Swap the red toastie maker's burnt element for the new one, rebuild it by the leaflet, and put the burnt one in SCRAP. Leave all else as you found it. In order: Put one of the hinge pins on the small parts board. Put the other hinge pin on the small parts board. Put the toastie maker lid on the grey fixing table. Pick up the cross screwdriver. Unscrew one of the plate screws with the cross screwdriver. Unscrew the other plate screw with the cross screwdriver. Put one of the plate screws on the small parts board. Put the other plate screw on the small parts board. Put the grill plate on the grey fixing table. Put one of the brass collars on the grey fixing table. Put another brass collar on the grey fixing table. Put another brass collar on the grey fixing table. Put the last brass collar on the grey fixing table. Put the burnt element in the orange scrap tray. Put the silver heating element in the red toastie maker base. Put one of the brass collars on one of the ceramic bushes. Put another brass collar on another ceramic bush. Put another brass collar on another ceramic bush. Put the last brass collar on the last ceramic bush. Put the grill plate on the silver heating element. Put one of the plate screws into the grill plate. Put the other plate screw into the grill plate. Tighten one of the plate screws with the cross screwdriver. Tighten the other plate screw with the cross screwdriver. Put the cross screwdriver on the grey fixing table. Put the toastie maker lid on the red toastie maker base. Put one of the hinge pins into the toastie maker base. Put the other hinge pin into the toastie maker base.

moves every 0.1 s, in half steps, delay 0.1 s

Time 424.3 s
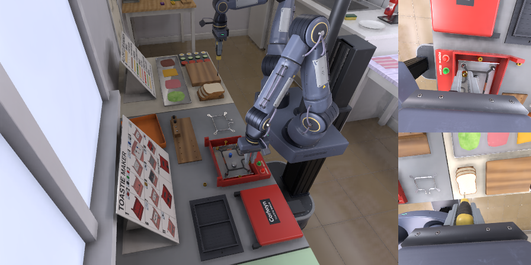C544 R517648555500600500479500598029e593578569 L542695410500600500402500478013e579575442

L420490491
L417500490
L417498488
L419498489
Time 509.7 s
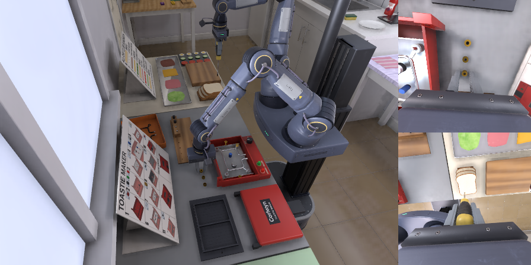C544 R517648555500600500479500598029e593578569 L495716413500600500402500478022e543601439

L502506498
L502502498
hold
hold
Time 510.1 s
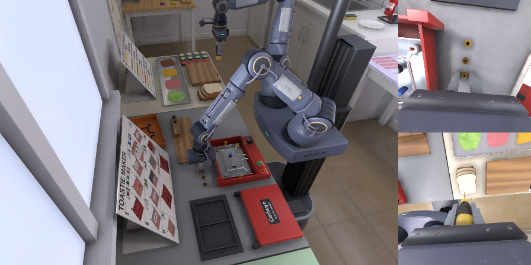C544 R517648555500600500479500598029e593578569 L495717413500600500402500478022e543602439

L502498500500500500478
hold
hold
L502500498
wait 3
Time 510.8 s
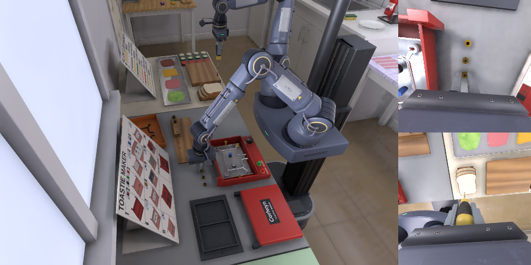C544 R517648555500600500479500598029e593578569 L495717413500600500402500478013e543602439

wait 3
L502492498
L502484498
L500468500
L502456500
L502442500
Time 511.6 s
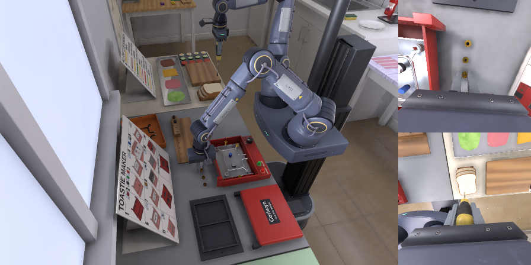C544 R517648555500600500479500598029e593578569 L495713413500600500402500478013e545599439

L504440501
L507436507
L514440518498502500500e535470523
L522452533e536472531
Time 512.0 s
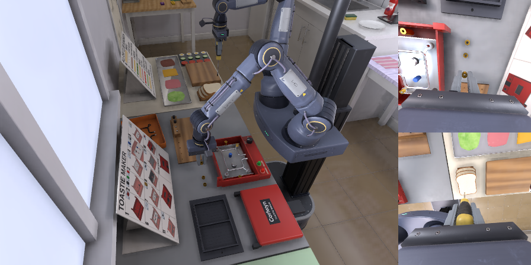C544 R517648555500600500479500598029e593578569 L496700414500600500402500478013e552592442

L530468547500500500500e536474531
L537482552
L541494552
L539498552
